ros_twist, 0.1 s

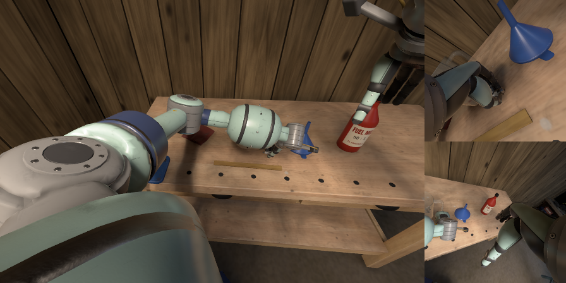R 524 101 366, 0 0 -100, 100 0 0, 96, tips 15 -12 123, 21 106 124, 4 106 125, -13 107 122. L 612 314 18, -7 18 -98, -74 -67 -7, 14, tips 14 -30 124, 24 -61 126, 6 -57 125, -10 -42 56. Camera 104 64 554, 47 57 -68, 76 -65 -1

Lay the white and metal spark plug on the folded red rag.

right_twist: {linear: {x: 0.000, y: 0.000, z: 0.000}, angular: {x: 0.00, y: 0.00, z: 0.00}}
right_gripper: {position: 0.096}
right_thumb: {thumb_x: 0.000, thumb_y: 0.000, thumb_z: 0.000}
right_index: {index_x: 0.000, index_y: 0.000, index_z: 0.000}
right_middle: {middle_x: 0.000, middle_y: 0.000, middle_z: 0.000}
right_ring: {ring_x: 0.000, ring_y: 0.000, ring_z: 0.000}
left_twist: {linear: {x: -0.001, y: 0.000, z: 0.065}, angular: {x: 0.00, y: 0.00, z: 0.00}}
left_gripper: {position: 0.000}
left_thumb: {thumb_x: 0.000, thumb_y: 0.010, thumb_z: 0.000}
left_index: {index_x: -0.005, index_y: -0.012, index_z: 0.004}
left_middle: {middle_x: 0.000, middle_y: 0.000, middle_z: 0.000}
left_ring: {ring_x: 0.000, ring_y: 0.000, ring_z: 0.000}
